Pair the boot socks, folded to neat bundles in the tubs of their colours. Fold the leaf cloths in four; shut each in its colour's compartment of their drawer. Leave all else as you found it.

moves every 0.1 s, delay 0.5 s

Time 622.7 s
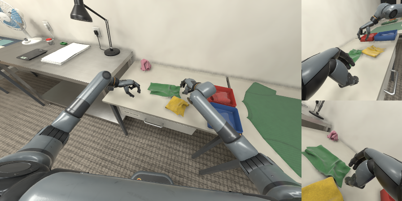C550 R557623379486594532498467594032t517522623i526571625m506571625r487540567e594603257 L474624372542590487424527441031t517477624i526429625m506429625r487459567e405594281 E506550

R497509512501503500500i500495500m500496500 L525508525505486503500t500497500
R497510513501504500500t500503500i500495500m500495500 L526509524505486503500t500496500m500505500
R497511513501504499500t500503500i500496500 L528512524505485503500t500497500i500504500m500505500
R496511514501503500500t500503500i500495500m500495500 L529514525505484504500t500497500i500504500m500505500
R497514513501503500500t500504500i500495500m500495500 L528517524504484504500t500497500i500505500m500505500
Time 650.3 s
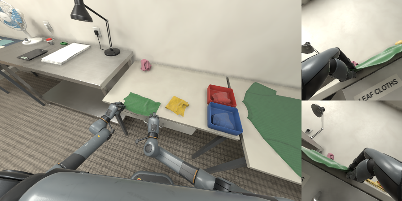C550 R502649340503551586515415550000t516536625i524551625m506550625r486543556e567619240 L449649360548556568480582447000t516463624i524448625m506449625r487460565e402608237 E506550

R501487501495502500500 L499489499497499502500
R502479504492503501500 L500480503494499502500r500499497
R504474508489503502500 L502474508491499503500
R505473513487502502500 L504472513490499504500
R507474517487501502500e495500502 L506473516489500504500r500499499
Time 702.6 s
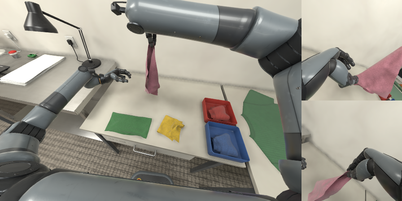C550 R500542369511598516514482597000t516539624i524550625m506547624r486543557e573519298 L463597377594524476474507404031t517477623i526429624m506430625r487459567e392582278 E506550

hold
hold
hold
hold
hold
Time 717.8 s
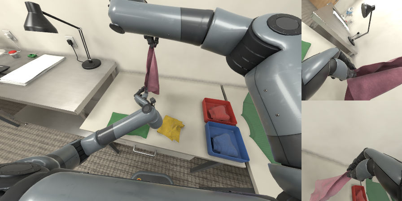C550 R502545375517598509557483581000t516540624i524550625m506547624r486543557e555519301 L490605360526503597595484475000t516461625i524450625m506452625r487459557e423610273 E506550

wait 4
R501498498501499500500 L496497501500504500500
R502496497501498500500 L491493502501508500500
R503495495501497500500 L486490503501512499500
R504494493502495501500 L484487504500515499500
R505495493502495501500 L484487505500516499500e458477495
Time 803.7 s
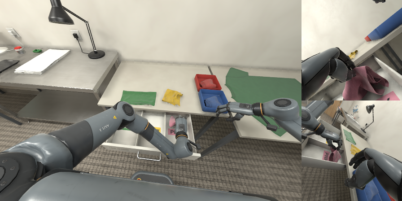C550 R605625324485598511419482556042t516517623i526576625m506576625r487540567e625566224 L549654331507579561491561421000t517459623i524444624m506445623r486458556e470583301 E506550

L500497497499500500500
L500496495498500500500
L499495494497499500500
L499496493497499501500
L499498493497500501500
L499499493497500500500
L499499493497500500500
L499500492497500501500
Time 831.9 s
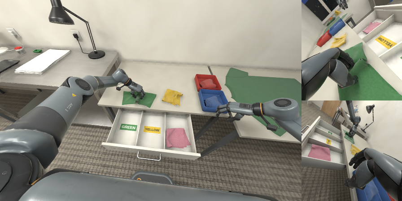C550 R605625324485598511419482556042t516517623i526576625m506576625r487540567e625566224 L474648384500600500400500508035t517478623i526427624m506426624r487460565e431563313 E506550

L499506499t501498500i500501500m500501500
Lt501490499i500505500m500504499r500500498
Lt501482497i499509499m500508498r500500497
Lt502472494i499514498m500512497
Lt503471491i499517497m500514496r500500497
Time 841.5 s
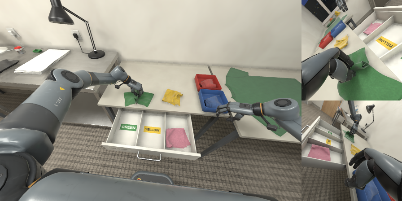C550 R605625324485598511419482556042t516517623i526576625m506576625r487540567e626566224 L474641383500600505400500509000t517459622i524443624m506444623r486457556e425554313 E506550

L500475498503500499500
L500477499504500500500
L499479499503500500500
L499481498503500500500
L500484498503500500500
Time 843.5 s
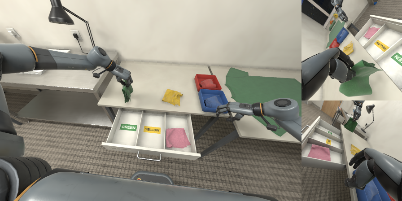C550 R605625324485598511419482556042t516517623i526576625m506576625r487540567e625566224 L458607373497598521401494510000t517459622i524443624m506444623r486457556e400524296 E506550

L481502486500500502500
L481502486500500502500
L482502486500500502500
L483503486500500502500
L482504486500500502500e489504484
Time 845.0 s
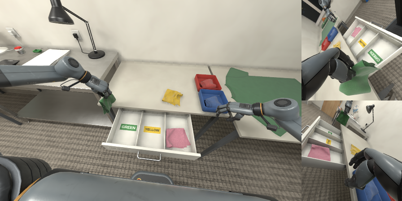C550 R605625324485598511419482556042t516517623i526576625m506576625r487540567e625566224 L428611352487597522402484510000t517459622i524443624m506444623r486457556e383524273 E506550

L489519491t504472486
L492519493500500502500
L495519496500500503500
L498519498500500503500
L501518499501500502500
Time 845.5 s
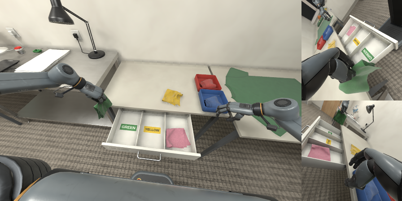C550 R605625324485598511419482556042t516517623i526576625m506576625r487540567e626566224 L420616345482596522403480510000t517459622i524443624m506444623r486457556e380525267 E506550

L501517500501500502500
L502514500
L502510500500500501500
hold
L501501499
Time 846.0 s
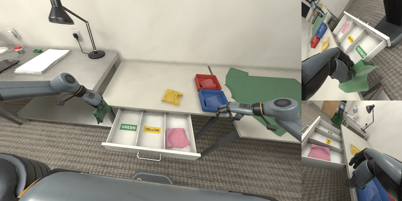C550 R605625324485598511419482556042t516517623i526576625m506576625r487540567e626566224 L416626342478595522404475510000t517459622i524443624m506444623r486457556e380527269 E506550

L500500499
hold
hold
hold
hold
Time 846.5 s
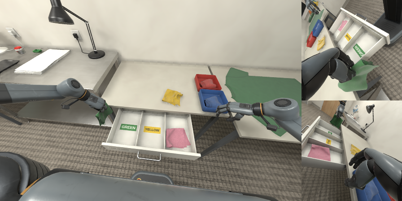C550 R605625324485598511419482556042t516517623i526576625m506576625r487540567e626566224 L417633342476594523404473510000t517459622i524443624m506444623r486457556e381529272 E506550

hold
hold
hold
hold
hold
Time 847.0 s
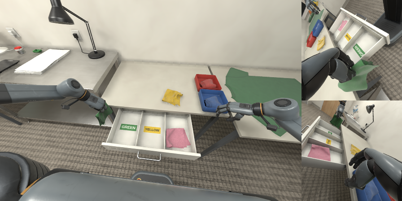C550 R605625324485598511419482556042t516517623i526576625m506576625r487540567e626566224 L417633342476594523404473510000t517459622i524443624m506444623r486457556e381529272 E506550

hold
L500504499
L500509498500500501500
L501514498
L501517498500500501500
L502517497
L502516497500500501500
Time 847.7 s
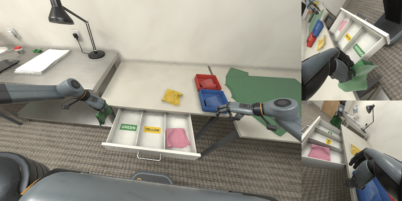C550 R605625324485598511419482556042t516517623i526576625m506576625r487540567e626566224 L417633342476594523404473510000t517459622i524443624m506444623r486457556e381529272 E506550

L503514496
L504512497500500501500
L504511497
L505509498499500502500
L507507498
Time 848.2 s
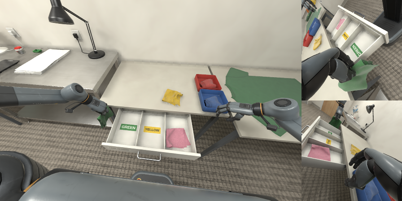C550 R605625324485598511419482556042t516517623i526576625m506576625r487540567e626566224 L417640341475594523405472510000t517459622i524443624m506444623r486457556e382531275 E506550

L509506498499500501500e502504505
L512506497498499501500e502505505
L514505497498499502500e504504508
L516504497498499502500
L517504497498499501500
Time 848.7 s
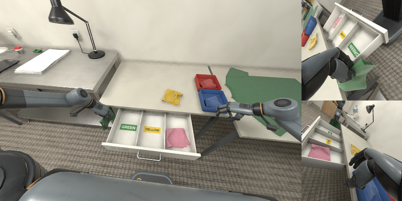C550 R605625324485598511419482556042t516517623i526576625m506576625r487540567e626566224 L419647339473594522405470510000t517459622i524443624m506444623r486457556e383534278 E506550

L517504498498500501500
L516504497497500501500
L515504498
L514504498498499500500
L514504498498499500500e505504507
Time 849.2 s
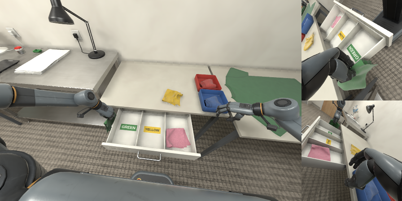C550 R605625324485598511419482556042t516517623i526576625m506576625r487540567e626566224 L426650338470593518406468509000t517459622i524443624m506444623r486457556e385536282 E506550

L515504498e505506507
L515504497498499500500
L515503498498499500500
L514504498
L515504499498500500500
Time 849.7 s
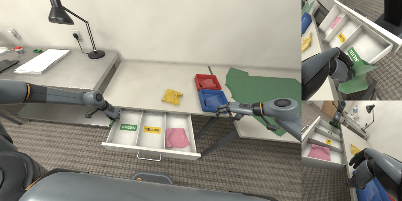C550 R605625324485598511419482556042t516517623i526576625m506576625r487540567e626566224 L434652336468594514406467510000t517459622i524443624m506444623r486457556e389536288 E506550

L515503498
L515502498498499500500
L513502498
L511502498
L509502498499500500500
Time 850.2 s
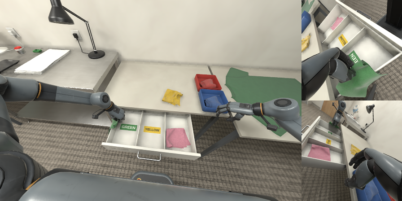C550 R605625324485598511419482556042t516517623i526576625m506576625r487540567e626566224 L442654335468594511406467510000t517459622i524443624m506444623r486457556e393538293 E506550

L507501499
hold
L501500500
hold
hold
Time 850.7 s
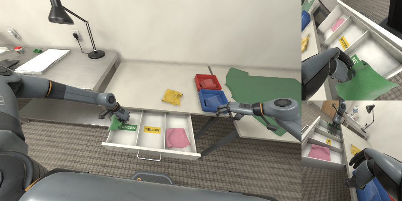C550 R605625324485598511419482556042t516517623i526576625m506576625r487540567e625566224 L449656334468594508406467510000t517459622i524443624m506444623r486457556e397539297 E506550

hold
hold
hold
L503500500
L507501499499500500500
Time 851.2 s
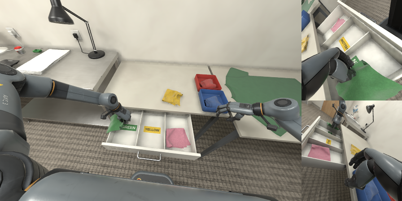C550 R605625324485598511419482556042t516517623i526576625m506576625r487540567e626566224 L451656334468594507406467510000t517459622i524443624m506444623r486457556e398539298 E506550

L510502499
L512503499499501500500
L513504499
L513505499499501500500
L512505499
L511505498499501499500
L511505498499501499500
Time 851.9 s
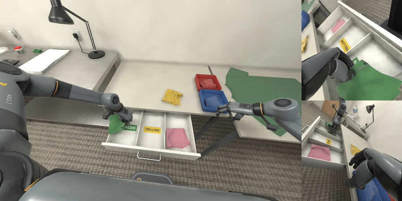C550 R605625324485598511419482556042t516517623i526576625m506576625r487540567e626566224 L455657334468594506406467511000t517459622i524443624m506444623r486457556e400540300 E506550

L511506498499501500500
L510507498499502499500
L510508498499503498500
L510509499500504498500
L509510499500504498500
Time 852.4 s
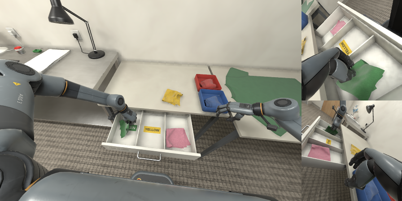C550 R605625324485598511419482556042t516517623i526576625m506576625r487540567e625566224 L461660333468595505406468513000t517459622i524443624m506444623r486457556e404542303 E506550

L505511499500504498500
L500511500500504499500
L497510501500505500500
L493510501500505500500
L492509501500504500500
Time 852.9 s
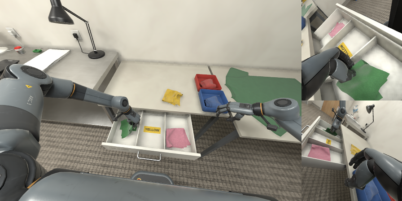C550 R605625324485598511419482556042t516517623i526576625m506576625r487540567e626566224 L467664332471595505406470518000t517459622i524443624m506444623r486457556e408547305 E506550

L492507502501503501500
L494504501501503501500
L495503500
L497501501500501501500
hold
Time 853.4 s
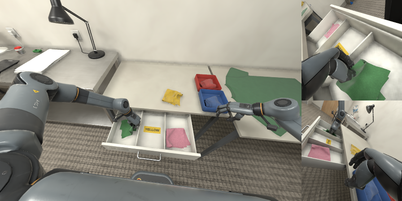C550 R605625324485598511419482556042t516517623i526576625m506576625r487540567e625566224 L466670332472596507408471526000t517459622i524443624m506444623r486457556e408553305 E506550

L500500500
hold
hold
L501501499500500498500
L503502499499500497500
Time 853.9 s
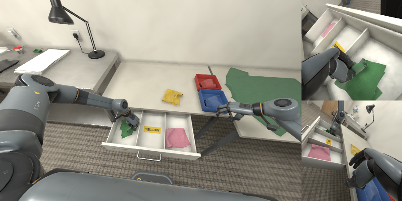C550 R605625324485598511419482556042t516517623i526576625m506576625r487540567e626566224 L463672333471595509409470529000t517459622i524443624m506444623r486457556e408554305 E506550

L503504499498500496500
L504505500498500494500
L503506499498500493500
L503506499498500494500
L502507498498500494500m500513493
L502507498499501495500
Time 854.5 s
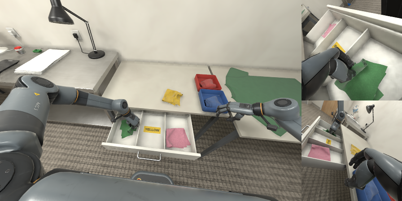C550 R605625324485598511419482556042t516517623i526576625m506576625r487540567e626566224 L464672333474596508408473530000t517459622i524443624m506444623r486457556e407556304 E506550

L501506496499502496500
L500504495500503498500
L499504494501504501500
L498502495501505504500
L497501495501505504500
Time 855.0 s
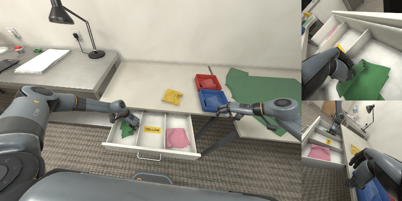C550 R605625324485598511419482556042t516517623i526576625m506576625r487540567e626566224 L465676332485599504406485530000t517459622i524443624m506445623r486457556e404563301 E506550

L496501495502505504500
L495501495502505504500t503478490i499513495m500510495
L495500495501505504500t502485494i499509497m500507497r500499499
L495500496501505504500t501488496i499508498m500505498
L496500496502505504500
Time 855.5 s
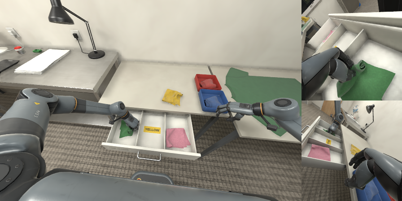C550 R605625324485598511419482556042t516517623i526576625m506576625r487540567e626566224 L465677330485599506408484537000t517459622i524443624m506445623r486457556e404565300 E506550

L496500497502505504500r500500501
L495500496502505504500m500506497
L496499497502504504500
L497500497501504503500
L498500499501503502500
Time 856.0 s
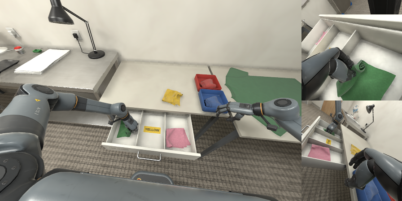C550 R605625324485598511419482556042t516517623i526576625m506576625r487540567e626566224 L462677328479597511413477544000t517460623i524443625m506444624r486457555e405561302 E506550

L498500499501502502500
hold
hold
L499500500
hold
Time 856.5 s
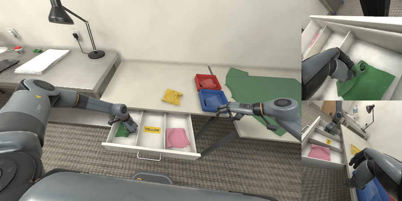C550 R605625324485598511419482556042t516517623i526576625m506576625r487540567e626566224 L460677326474595516419470550000t517460623i524443625m506444624r486457556e407558304 E506550

hold
hold
L502499500
L504497500
L506496500500499500500
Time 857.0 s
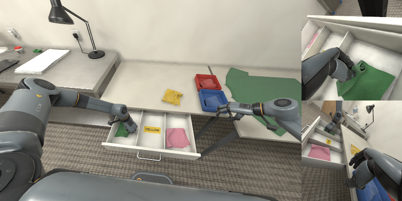C550 R605625324485598511419482556042t516517623i526576625m506576625r487540567e625566224 L459677326473595517420468551000t517460623i524443625m506444624r486457556e407557304 E506550

L506495500500498500500
L505494499
L505494499500499500500
L505493500501498502500
L504492500502497505500
L504492500503497506500
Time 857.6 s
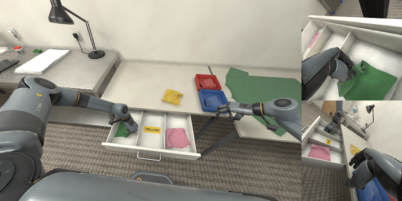C550 R605625324485598511419482556042t516517623i526576625m506576625r487540567e626566224 L461676326473595517420468550000t517460623i524443625m506444624r486457556e408557304 E506550

L503492500503497506500t502485494i499509497m500507497
L502493500503498506500t502482493i499510496m500508496
L502494501503498506500t502485494i499509497m500507497
L501495500503498506500t502486495i499508497m500506497e511492505
L501496500503498506500e511493505
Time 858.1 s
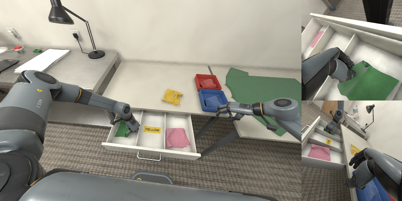C550 R605625324485598511419482556042t516517623i526576625m506576625r487540567e626566224 L464672326468593518419463546000t517460623i524443625m506444624r486457556e410552307 E506550

L501497500503498505500e510494505
L501497500503499505500
L501498500502499504500e505498503
L501499500501499503500
hold
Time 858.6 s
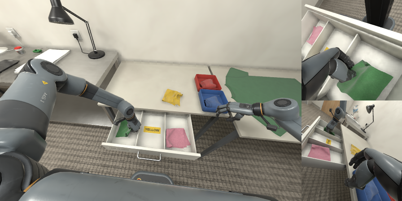C550 R605625324485598511419482556042t516517623i526576625m506576625r487540567e625566224 L464669326457588521422452540000t517460623i524443625m506445624r486457556e417546310 E506550

hold
hold
hold
hold
L500499500t501488496i499507498m500505498r500501501
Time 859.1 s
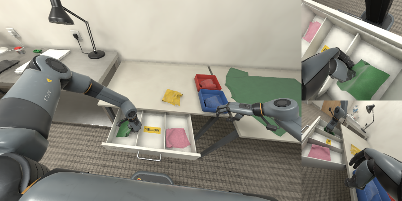C550 R605625324485598511419482556042t516517623i526576625m506576625r487540567e625566224 L464668326451584524425445537000t517460623i524443625m506445624r486457556e421544312 E506550

L501498500500500499500t501495498i500503498m500502499r500502504
L502498499499500498500t500506500i500496499m500495500r500502507
L502499499t500505501i500498500m500497501
L501499499500501499500t500511501i501492501m500491501r500500506
L501498500500501499500t500510501i501492501m500492501r500501504
Lt500507500
hold
Lm500498500
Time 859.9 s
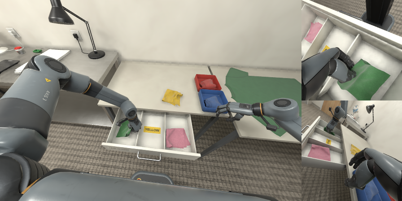C550 R605625324485598511419482556042t516517623i526576625m506576625r487540567e625566224 L465667326452585523424447537004t517462623i525442624m506442624r487459562e421544312 E506550

hold
hold
Lm500498500
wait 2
R494497505499499499500t500501500 L499492500498498497500t500501500m500496500
R487494510m500499500 L498483501497495494500t500502500i500499499m500495500
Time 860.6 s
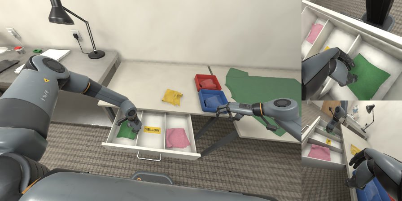C550 R605625324485598511419482556042t516517623i526576625m506576625r487540567e625566224 L465667326453585523424448538023t517473624i525433625m506435624r487460566e420544312 E506550

R480492514499498498500t501505500i500498500m500497500r500500499 L495475504496493491500m500498500
R475493517499498498500t500502500m500498500r500499500 L492472505496492489500t500502500i500498500
R472495520500498498500t501505499i500497499m500497499r500500499 L490472507497490489500
R472497521500498497500t500499500i500499500m500499500r500500501 L490473509498489490500i500498500
R473497521500498497500t500499500m500501500 L490474510497488491500t500501500i500499500
R473497521500498497500i500501500m500501500 L490476512497488491500t500501500i500499500m500499500
R471498520500497498500i500499500 L489478513498488490500
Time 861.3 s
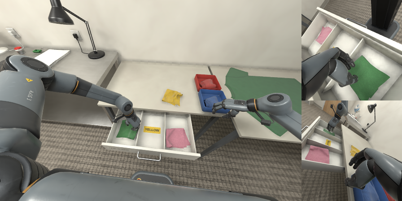C550 R599623329487599509418484555038t517520623i526575625m506574625r487540566e626566228 L464659327461591516416458534027t517475624i525432624m506430624r487460566e411542308 E506550

R471499520500497498500i500501500 L488480513498488490500t500502500i500499500m500498500
R471500520500498497500t500504500i500498500m500498500r500500499 L489482513499488491500
R471500520500498497500t500501500 L490484513500488492500i500499500
R471501519500498497500t500505500i500497500m500497500 L491485514500488492500i500499500
R471503519500498496500t500500501i500499500m500499500 L491486514501487493500t500501500i500499500m500499500
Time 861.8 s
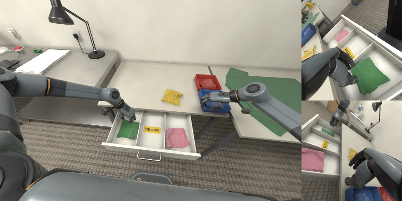C550 R584621340492599508415489551037t517520623i526573624m506574624r487540567e624568240 L459645332476597505404475516029t517476624i526430625m506430624r487460566e396539296 E506550

R471504519500497496500t500503500i500499500m500498500 L490487515502486493500i500499500
R470504518500497497500t500499500m500500501 L490488516502487493500t500501500i500499500m500499500
R470506518500498497500m500500501r500500501 L491490516501487493500t500501500i500499500
R470507519500498496500t500499500m500500499 L493491515501487493500t500502500i500499500m500499500
R472508518499498496500m500500499 L494492514501487493500
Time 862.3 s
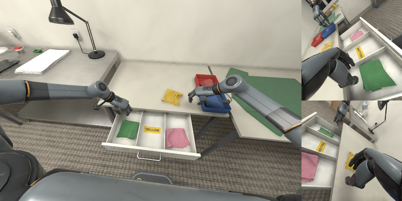C550 R568622351497600507412494548031t517524623i526571624m506571624r487540566e619571255 L454636339491600500401491494032t517478624i526429625m506429624r487460566e387538286 E506550

R472509518499498497500i500501500m500499500 L495493513502487494500
R471510517500497497500t500501500i500499500 L495494511502487494500
R472510517501498496500 L497495509502488495500
R476511515501498496500t500504499i500498500m500499499r500500499 L498497508502489496500
R479511512500498497500t500501500i500499500m500499500 L498498506502491497500
